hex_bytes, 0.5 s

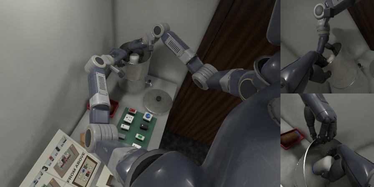R 30 696 733, 0 100 -1, -97 0 22, 43, tips 16 18 124, 22 75 126, 4 78 126, -13 70 121, -28 71 109. L -23 668 668, 23 89 39, -46 45 -77, 0, tips 14 -39 123, 22 -52 125, 3 -54 125, -13 -65 121, -27 -80 109. Base. Camera 1638, 7 81 58, 100 -9 0

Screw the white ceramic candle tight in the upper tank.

7FC808802800800ABDB357F981B7F3800800800800800800800800800800800800800800800800800800FFF80B7FE80D8008008008028097F48008008007EE8047FF800800800
